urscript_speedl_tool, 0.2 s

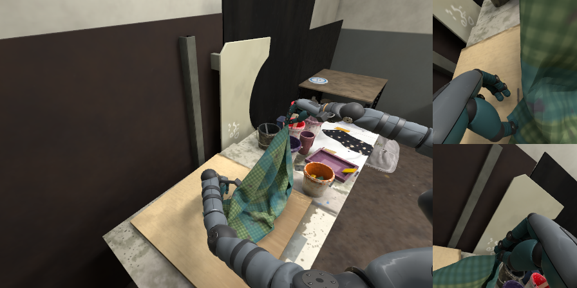R 265 407 714, -41 83 38, -38 -53 76, 0, tips 15 42 124, 24 47 125, 5 48 125, -10 43 56, -22 42 51. L 11 747 642, 5 100 -7, -26 -6 -96, 41, tips 15 -19 124, 23 -75 125, 6 -75 125, -10 -40 66, -21 -39 59. Camera 803, -2 58 81, 100 3 0

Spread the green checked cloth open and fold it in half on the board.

speedl(in_tool([0.000, 0.000, 0.000, 0.00, 0.00, 0.00]), a=5) # right
rq_move(255) # right
set_thumb([0.000, 0.000, 0.000]) # right
set_index([0.000, 0.000, 0.000]) # right
set_middle([0.000, 0.000, 0.000]) # right
set_ring([0.000, 0.000, 0.000]) # right
set_little([0.000, 0.000, 0.000]) # right
speedl(in_tool([-0.008, -0.004, 0.073, 0.00, 0.00, 0.00]), a=5) # left
rq_move(145) # left
set_thumb([0.000, 0.000, 0.000]) # left
set_index([0.000, 0.000, 0.000]) # left
set_middle([0.000, 0.000, 0.000]) # left
set_ring([0.000, 0.000, 0.000]) # left
set_little([0.000, 0.000, 0.000]) # left
